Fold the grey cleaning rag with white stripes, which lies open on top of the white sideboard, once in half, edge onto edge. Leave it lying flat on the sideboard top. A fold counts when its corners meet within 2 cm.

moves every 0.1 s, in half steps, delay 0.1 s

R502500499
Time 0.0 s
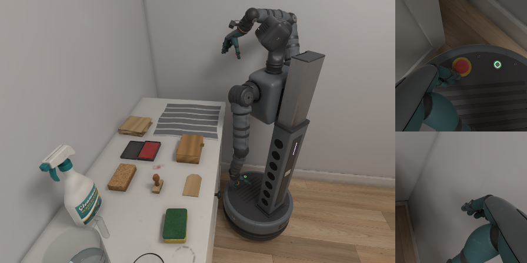C537 R540600550500600500442500582096t515488623i521606624m504606625r487607622l472604602e612565562 L565796496571570501560440448096t515512623i521394624m504394625r487393622l472395602e546687458

R502496499 L500496500
R502486499e500486500 L500486500e500486500
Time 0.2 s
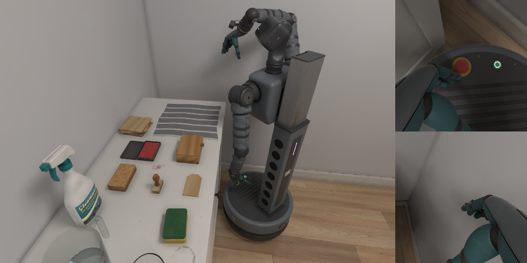C537 R540600550500600500442500582096t515488623i521606624m504606625r487607622l472604602e612565562 L565796497571570501560440448096t515512623i521394624m504394625r487393622l472395602e546687458

R501472497e500470500 L501472497e500472504
R501460497e500460500 L500460500e500460500
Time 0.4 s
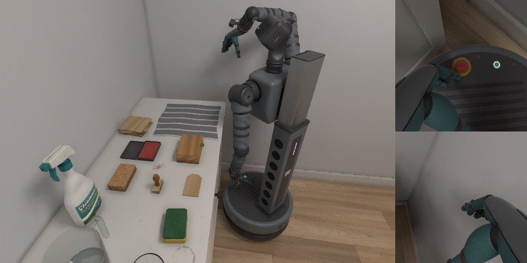C537 R540596550500600500442500582096t515488623i521606624m504606625r487607622l472604602e612562562 L565793496571570502560440448096t515512623i521394624m504394625r487393622l472395602e546684458

R502450499e499458498 L500450500e503456486
R504448498e499458498 L500448500e503454481
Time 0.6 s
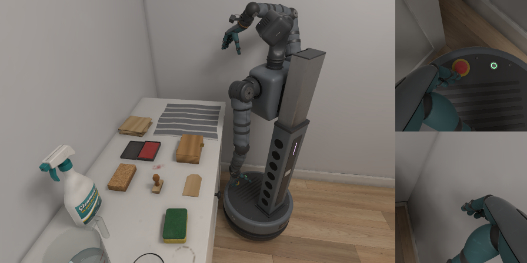C537 R540591550500600500442500582096t515488623i521606624m504606625r487607622l472604602e612557562 L564788496571570501560440448096t515512623i521394624m504394625r487393622l472395602e546679456

R503454497e500460500 L502454499e501458491
R501460497e498460501 L502458499e499460498
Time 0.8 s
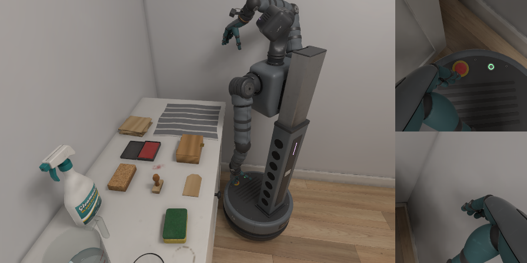C537 R540587550500600500442500582096t515488623i521606624m504606625r487607622l472604602e612555562 L564783496571570501560440448096t515512623i521394624m504394625r487393622l472395602e546677455

R500460500e498460501 L500460500e501460502
R502460499e500460500 L500460500e501460502
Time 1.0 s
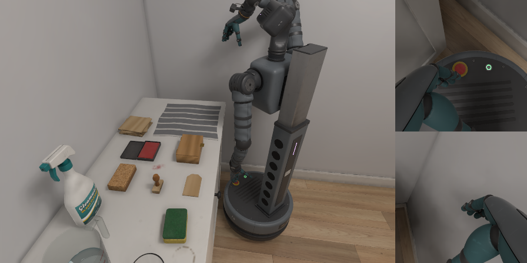C537 R540583549500600500442500582096t515488623i521606624m504606625r487607622l472604602e612550561 L564779496571570501560440448096t515512623i521394624m504394625r487393622l472395602e546672455

R502460499e501460502 L503460501e499460503
R504460498e500460500 L502458499e500460500
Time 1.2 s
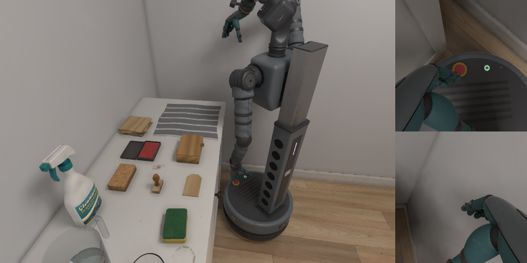C537 R540578550500600500442500582096t515488623i521606624m504606625r487607622l472604602e612546561 L564774496571570501560440448096t515512623i521394624m504394625r487393622l472395602e546668455

R502460499e500460500 L500458500e500460500
R502458499e500460500 L500460500e498460501
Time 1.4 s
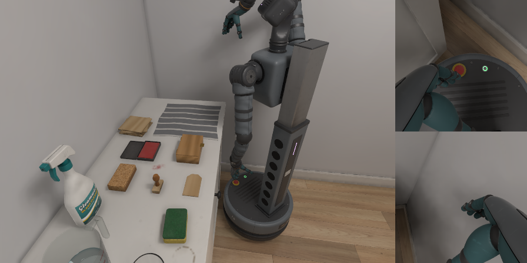C537 R540574550500600500442500582096t515488623i521606624m504606625r487607622l472604602e612541562 L565770496571570501560440448096t515512623i521394624m504394625r487393622l472395602e546663455

R502460499e500460500 L500462500e499460503
R501466497e501462502 L502466499e499462507
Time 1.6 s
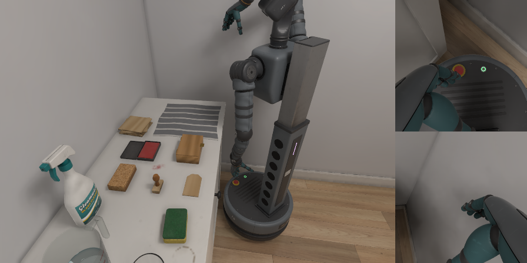C537 R540569550500600500442500582096t515488623i521606624m504606625r487607622l472604602e612537561 L564766496571570501560440448096t515512623i521394624m504394625r487393622l472395602e546659455

R503474497e500464504 L502474499e497466523
Re500478504 L500486500e497480519
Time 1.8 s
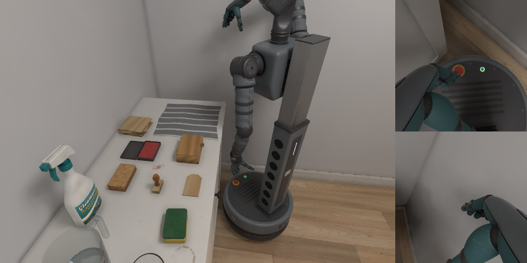C537 R540566550500600500442500582096t515488623i521606624m504606625r487607622l472604602e612533561 L565762496571570501560440448096t515512623i521394624m504394625r487393622l472395602e546655456

R502498499 L500496500e498494505
hold
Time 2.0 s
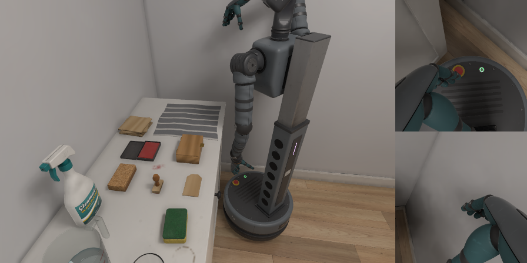C537 R540565550500600500442500582096t515488623i521606624m504606625r487607622l472604602e612530562 L565761497571570501560440448096t515512623i521394624m504394625r487393622l472395602e546652458

hold
hold
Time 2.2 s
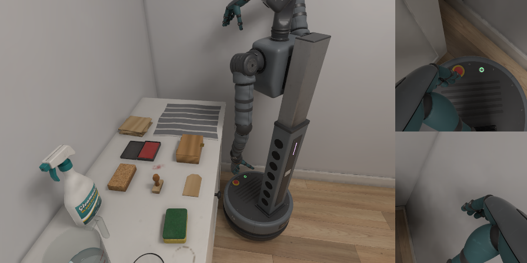C537 R540565550500600500442500582096t515488623i521606624m504606625r487607622l472604602e612530562 L565761497571570501560440448096t515512623i521394624m504394625r487393622l472395602e546652458

R495506493500496500500t500504501i500496501m500496500r500496500l500497502 L505492485507506506500t500496501i500504501m500504500r500505500l500503502
R485514489500492500500t500510501i500490501m500490500r500490500l500493504 L508480468512514514500t500490501i500510501m500510500r500510500l500507504
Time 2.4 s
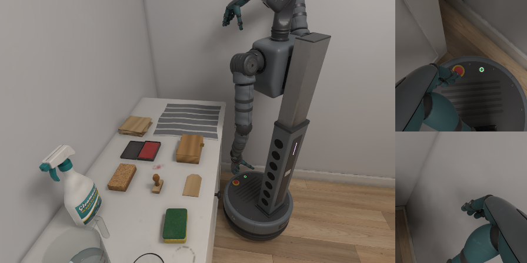C537 R539565549500600500441500581096t515489623i521605625m504606625r487606622l472604603e612530562 L565760495570571502560442446096t515511623i521395624m504394625r487394622l472396602e546652456

R474526485500486500500t500511501i500488501m500488500r500488500l500491504 L515462446517522521500t500489501i500512501m500512500r500512500l500509505
R467536479500482500500t500513500i500488500m500488500r500488500l501491504 L520444433523528525500t500487500i500512500m500512500r500512500l501509504
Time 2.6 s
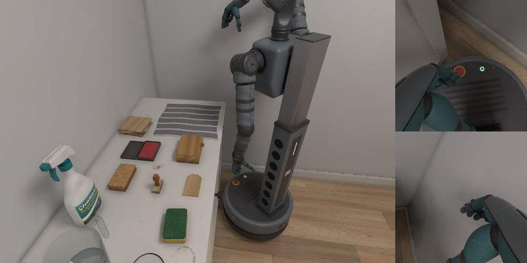C537 R537567548500600500439500579089t515495624i521598626m504600625r488600622l472600605e611530562 L565758492566575501560447440089t515505624i521402626m504400625r488400622l472400605e547651452

R462540477500482500500t500512500i500489500m500488500r500488500l501492503 L524426423524528522500t500488500i500512500m500512500r500512500l501510504
R460542478501482502500t500512500i500489500m500488500r500488500l500491502 L528414421525526518500t500488500i500512500m500512500r500512500l501509502
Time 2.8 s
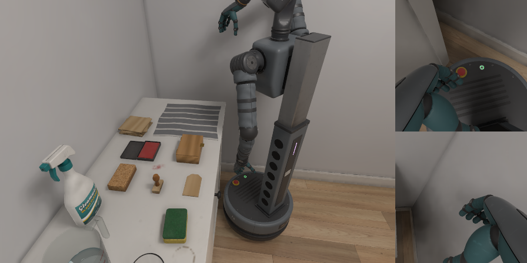C537 R532573545500600500432500573071t515504624i521589626m504591625r488591622l473593608e606532564 L568750482557582501557462427071t515496624i521411625m504409625r488410622l472407608e546643434

R463542479501480502500t500513500i500489500m500488500r500488500l500491502 L532406426524522510500t500487500i500512500m500512500r500512500l500511501
R465540478500482500500t500504500i500499500m500499500r500495500l500493501 L534402430523518503500t500498500i500500499m499500500r500506500l500506500
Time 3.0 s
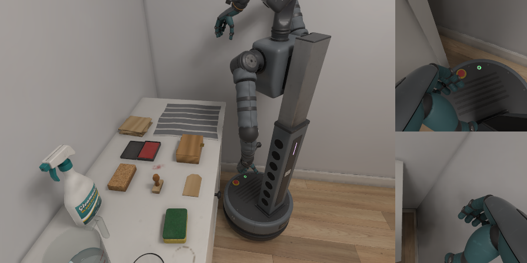C537 R529576544500600500428500570060t515509624i521584626m504585625r488585622l473588609e604533564 L570742475554584503553469421060t515491624i521417625m504415625r488415622l473413609e544639429

R467538479500484500500t501514499i500494500m500498500r500496500l500494500 L532398437523512497500t500490500i500504500m500501500r500505500l500505500
R468538481501484502500t500501500m500496500r500497500e471510499 L532394441522510491500t499500500m500503500r500502500l500502500
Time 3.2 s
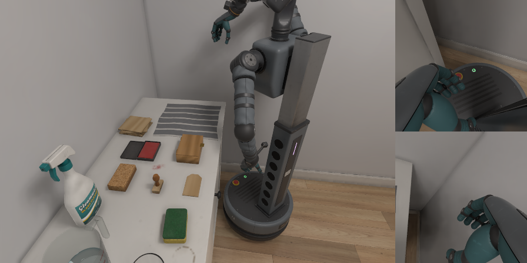C537 R523582541500600500423500563052t515515624i521582626m504583625r488581622l473583610e598535565 L574729466554584508547478415055t515487625i521418625m504416625r488420622l473418609e535627418

R471538482500484500500t500502500m500495500r500496500l500496500e473510498 L526392448520508485500t500497500i500505500r500503500l500504500
R473536483500486500500m500495500l500498500 L521392450520508481500t500499500i500503500m500505500
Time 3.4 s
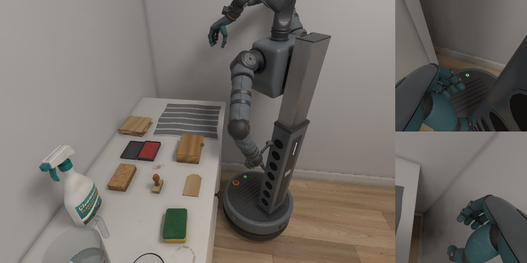C537 R521585539500600500420500560045t515518624i521577626m504580625r488579622l472580609e597536564 L576720462557581511544481412049t515484625i521422625m504419625r488422622l473419609e532624416

R474536485499488503500t500511498i500494499m500499499r500499500 L513390453519508479500t501492499i500504500m500501500
R474534485499488503500t499500500i500499500m500498500 L506388456519508477500t501481497i500509499m500504499e419450508
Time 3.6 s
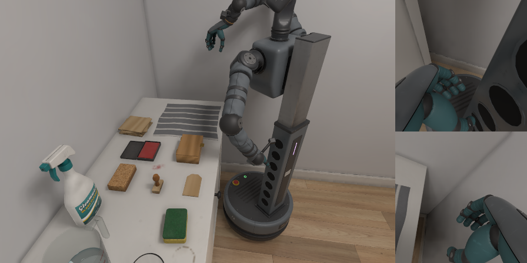C537 R517589537500600500417500555045t515517624i521576626m504577625r488577622l472579609e593537564 L578708457563576515540485410046t515483625i521423625m504422625r488423622l473421609e524617414

R476534484500488500500t500498500i500501500m500499500 L498388460518508475500t500497500i500502500m500502500e413452521
R477532486500488500500 L490388461515510474500t499506501i500497500e418452527
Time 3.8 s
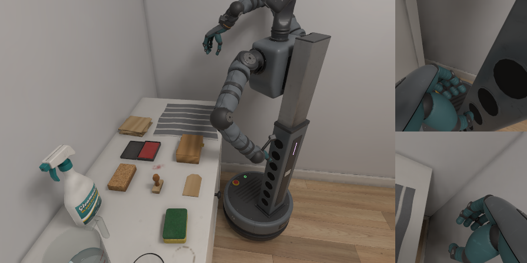C537 R514593535500600500414500551039t515521624i521574625m504577625r488577622l472579609e590539565 L579695453570569518536488408032t516473623i521428625m504423625r488423622l473421609e515611414

R477532486500488500500 L483388464513512475500e423450534
R479534487500490500500 L478388468512514476500
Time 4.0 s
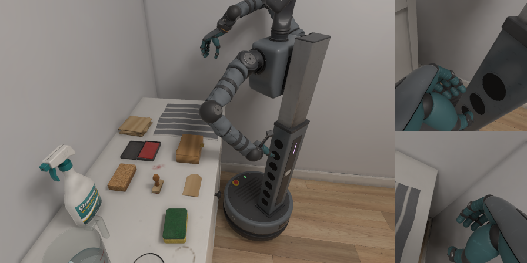C537 R511597534500600500412500548044t515518624i521576625m504576625r488577622l472579609e587541564 L577682448577562519531489406039t515479624i521426625m504424625r488423622l473421609e507606417

R480536484500490500500 L470390474512516478500
R479536487501490502500e470528502 L463390479516518480500
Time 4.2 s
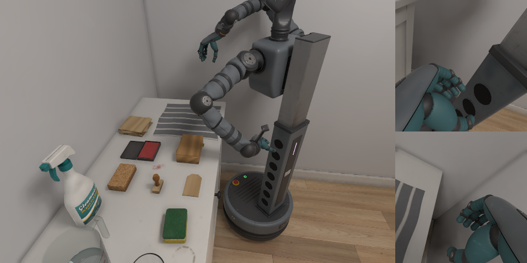C537 R509601532501600500410500544044t515517624i521576625m504576625r488577622l472579609e584543564 L575670445582554517525491404043t515482625i521424625m504424625r488423622l473421609e499600421

R479538485501490502500e466540508 L452392488519522483500
R478540483498490501500e463548509 L441396499523528488500
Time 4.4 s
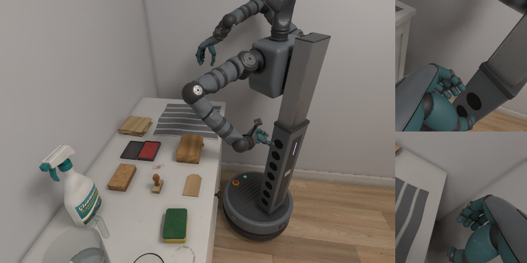C537 R506605531500600500409500540044t515517624i521576625m504576625r488577622l472579609e581545564 L570658443587548514518496402044t515482625i521424625m504424625r488423622l473421609e492593427

R476544484498490501500e461556510 L431408507532534493500e459416573
R477546486501490502500e463562509 L424422514539536499500e472416572
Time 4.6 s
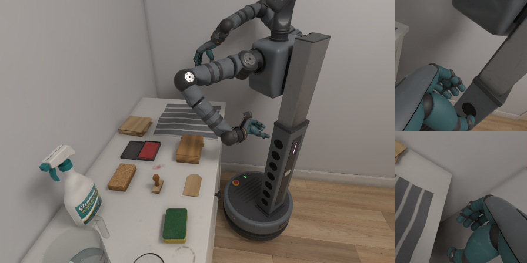C537 R503610529500600500407501537044t515517624i521576625m504576625r488577622l472579609e577551565 L563646443590543508507504400044t515482625i521424625m504424625r488423622l473421609e485584435

R480542484501490502500e468554502 L423438517544538506500
R483538485500490500500e473546498 L427454517545538509500
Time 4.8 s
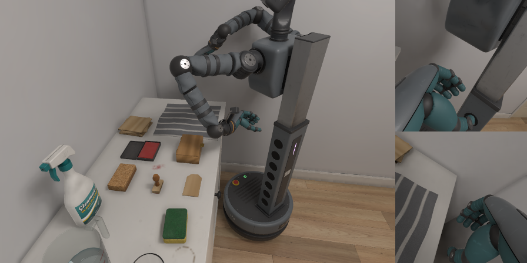C537 R499616527500600500405500532044t515517624i521576625m504576625r488577622l472579609e572560567 L552637445590544501489524403044t515482625i521424625m504424625r488423622l473421609e481571446

R485534489500492500500e478544498 L429470517544538512500
R486534488501492502500e482540499 L429480517542540517500
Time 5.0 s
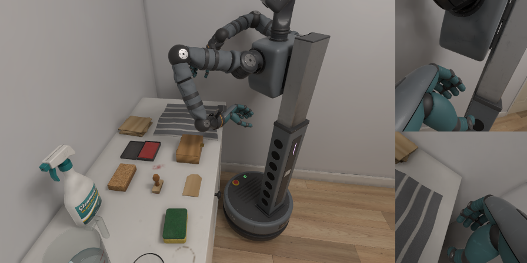C537 R498619526500600500405500530044t515517624i521576625m504576625r488577622l472579609e571562567 L546634447588547497478535409044t515482625i521424625m504424625r488423622l473421609e481568449

R487532490501494502500e481540495 L431484516541540520500
R489532489500494500500e484544498 L433490515539538521500
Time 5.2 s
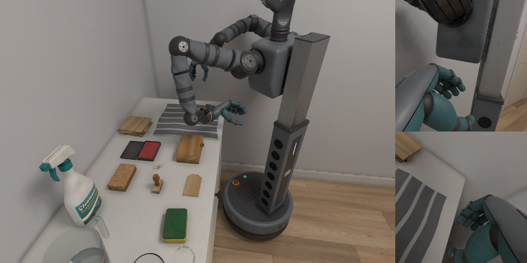C537 R495624525500600500404500527044t515517624i521576625m504576625r488577622l472579609e568569566 L536632449582556490458549423044t515482625i521424625m504424625r488423622l473421609e482559455

R489532489500494500500e485540495 L432498513537538521500
R487532490501494502500e487540495 L432502513535538527500
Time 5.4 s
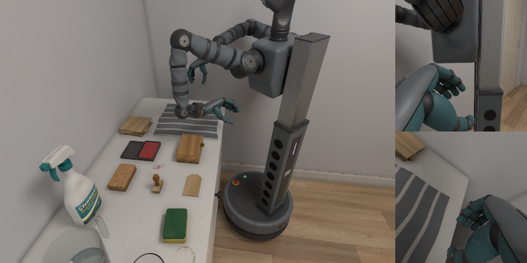C537 R494626524500600500403500525044t515517624i521576625m504576625r488577622l472579609e567571566 L530632450578562488447554434044t515482625i521424625m504424625r488423622l473421609e483557457

R487534490501494502500e486544493 L429508512533538532500
R490532491500494500500e489550494 L429516512532536534500
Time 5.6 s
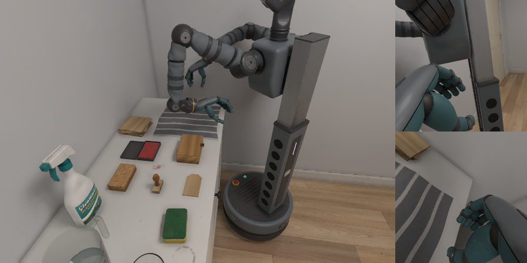C537 R492631523500600500402500522044t515517624i521576625m504576625r488577622l472579609e565578565 L520633452566574485429554455044t515482625i521424625m504424625r488423622l473421609e486551459

R490532491500494500500e491550493 L427522513530534535500
R488534492500496500500e489540489 L425526512529532538500
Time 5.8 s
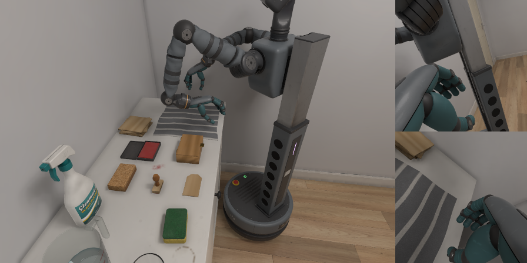C537 R491634522500600500402500520044t515517624i521576625m504576625r488577622l472579609e564581565 L513635453557581486420550467044t515482625i521424625m504424625r488423622l473421609e486550459

R488534492500496500500e489538485 L420528511526532541500
R490532491501494502500e493540488 L420530510522530543500
